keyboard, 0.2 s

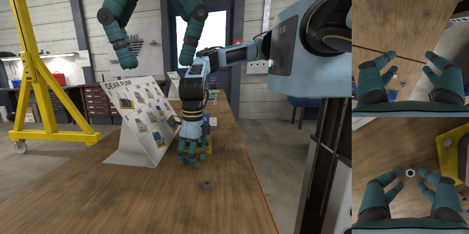R 43 279 487, 0 100 0, 55 0 83, 30, tips 19 -23 131, 19 23 131, -19 24 131, -19 -24 131. L -23 -17 237, 0 100 0, 100 0 6, 57, tips 18 37 131, 19 -36 131, -19 -37 131, -19 37 131. Base. Camera 294, -1 27 96, 100 5 0

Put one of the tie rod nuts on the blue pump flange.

R> x5 thumb 0 5 0 index 0 -5 0 middle 0 -5 0 ring 0 5 0
